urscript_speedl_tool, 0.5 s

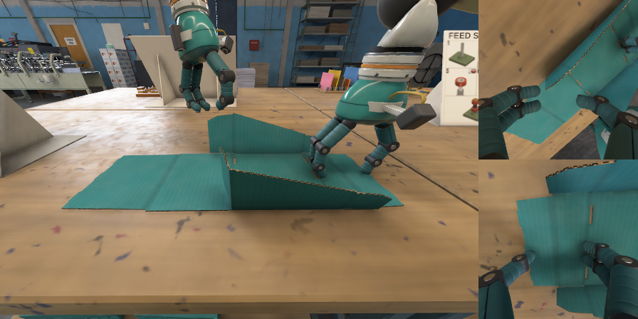R 194 169 243, -1 100 0, -100 -1 -1, 70, tips 0 -44 144, 12 43 145, -12 42 145. L -55 86 318, 15 97 -18, 68 -23 -69, 48, tips 0 33 130, 12 -32 131, -12 -31 130. Base. Head 0 32. Camera 1066, 0 53 85, 100 0 0

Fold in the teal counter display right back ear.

speedl(in_tool([0.000, 0.000, 0.000, 0.00, 0.00, 0.00]), a=5) # right
rq_move(116) # right
set_thumb([0.000, 0.000, -0.002]) # right
set_index([0.000, 0.000, 0.000]) # right
set_middle([0.000, 0.002, 0.000]) # right
speedl(in_tool([0.013, -0.057, 0.146, -0.03, -0.05, 0.33]), a=5) # left
rq_move(158) # left
set_thumb([0.000, 0.000, 0.000]) # left
set_index([0.000, 0.000, 0.000]) # left
set_middle([0.000, 0.000, 0.000]) # left
set_base([0.000, 0.000, 0.000])
set_head([0.00, 0.00])
